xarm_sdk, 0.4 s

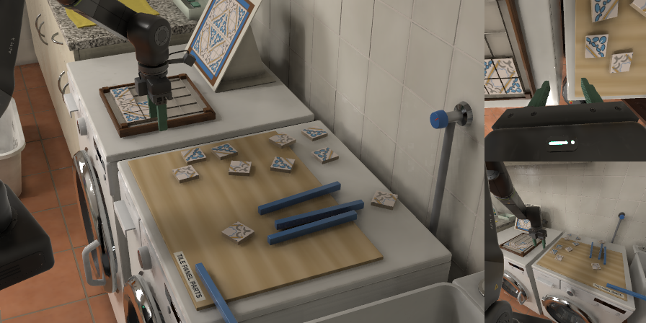R 542 77 91, 0 0 -100, -22 -98 0, 62. Base. Camera -176 -1273 928, 49 69 -54, 81 -59 -1
arm.set_servo_cartesian([541.9, 77.0, 91.1, -179.9, -0.2, -12.6])
arm.set_gripper_position(479)
base.move(0.0, 0.0, 0.0)

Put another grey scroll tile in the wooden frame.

arm.set_servo_cartesian([529.5, -22.7, 83.1, -180.2, 0.0, -11.8])
